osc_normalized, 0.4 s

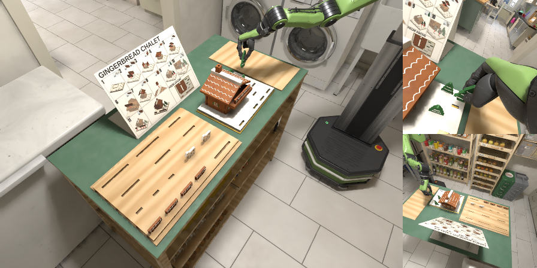R 573 -599 144, 17 4 -99, 0 -100 -4, 4, tips 15 34 124, 24 52 126, 6 54 125, -10 43 56. Base. Camera 1468 -108 836, -48 -40 -78, -63 77 -1

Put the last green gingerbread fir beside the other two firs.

[-0.002, -0.002, -0.213, 0.000, 0.000, 0.000, 1.00, 0.000, 0.000, 0.000, 0.000, 0.000, 0.000, 0.000, 0.000, 0.000, 0.000, 0.000, 0.000, 0.000, 0.000, 0.000]
